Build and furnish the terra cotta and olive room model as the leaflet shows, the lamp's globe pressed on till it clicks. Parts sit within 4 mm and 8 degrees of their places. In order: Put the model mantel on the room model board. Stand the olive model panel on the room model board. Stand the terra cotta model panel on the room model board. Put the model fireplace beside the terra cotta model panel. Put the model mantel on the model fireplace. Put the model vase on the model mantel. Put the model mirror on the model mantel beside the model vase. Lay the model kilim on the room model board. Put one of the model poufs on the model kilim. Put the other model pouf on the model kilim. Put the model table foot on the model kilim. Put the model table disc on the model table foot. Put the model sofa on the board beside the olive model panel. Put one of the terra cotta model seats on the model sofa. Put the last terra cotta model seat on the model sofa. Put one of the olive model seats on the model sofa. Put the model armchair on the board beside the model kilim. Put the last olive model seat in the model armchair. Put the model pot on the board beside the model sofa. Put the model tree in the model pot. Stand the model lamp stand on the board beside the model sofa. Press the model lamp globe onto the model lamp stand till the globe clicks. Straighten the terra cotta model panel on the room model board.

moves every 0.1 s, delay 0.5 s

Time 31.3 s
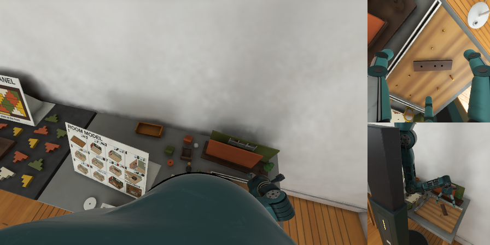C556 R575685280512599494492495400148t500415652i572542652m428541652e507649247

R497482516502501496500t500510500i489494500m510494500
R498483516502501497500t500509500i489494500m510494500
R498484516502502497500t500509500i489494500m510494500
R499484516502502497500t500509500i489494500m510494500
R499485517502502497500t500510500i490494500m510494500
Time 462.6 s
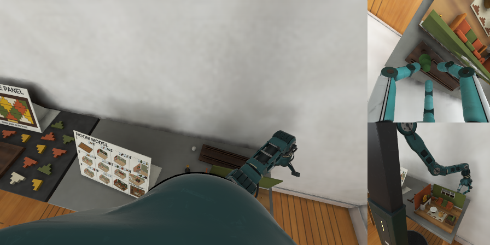C556 R601697316483599499402483509043t500470652i526515652m474515652e542633277

hold
hold
R500501500t500505500i496498500m505497500
Rt500511500i491495500m510494500
Rt500511500i490494500m510494500
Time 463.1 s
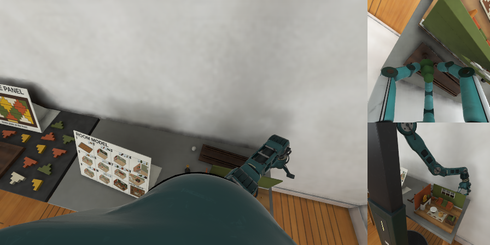C556 R601703316484599499402484509043t500470652i526515652m474515652e542632277

R500500499i491495500m505497500
Rt500501500i499500500
Rt500504498i495497497m507496497
Rt500508496i490494494m512493494
R500499500m511494494
R500489500
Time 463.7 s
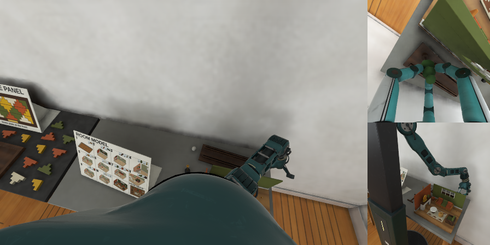C556 R601703316484599499402484509026t500480653i519511653m482511653e542632277

R499478500501500499500
R497471498504499495500
R493467495507499490500t500508496i490494495m511493494
R483461490508498488500t500509496i488493494m513493494
R474456486507497489500t500510496i487493494m514492493
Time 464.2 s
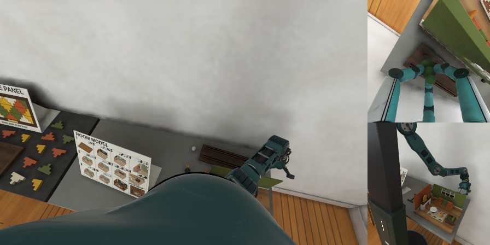C556 R601703316484599499402484509024t500481652i518511652m483510652e542632277

R467455482505497491500
R462456480504497493500
R462460479504496494500m513492493
R463465480503496495500
R462471480503495496500
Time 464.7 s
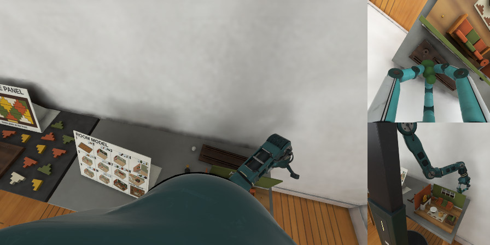C556 R596684313499600509400498505023t500481652i518511652m483510652e528642267

R460478480502495498500
R457491480500494501500
R455504481497492504500
R456518487494491507500
R459529496492490510500
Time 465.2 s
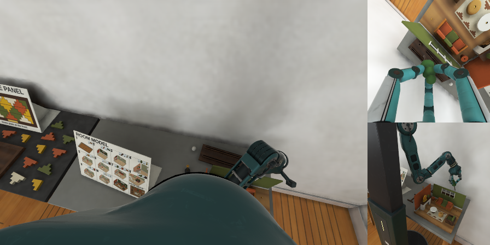C556 R577662303512598517401512500023t500481652i518510652m483510652e513648255

R466536504491490511500
R473538509491491511500
R480538509491493510500
R486536508491495509500
R492532505494497506500
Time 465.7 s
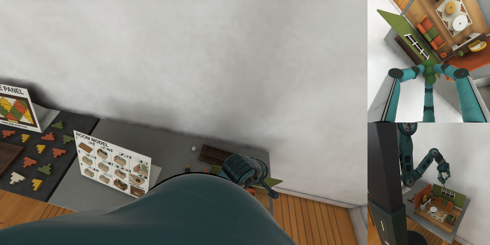C556 R554664294504599514401506485023t500481652i518510652m483510652e500649243

R497528502497498503500
R499517500
hold
hold
R500500500
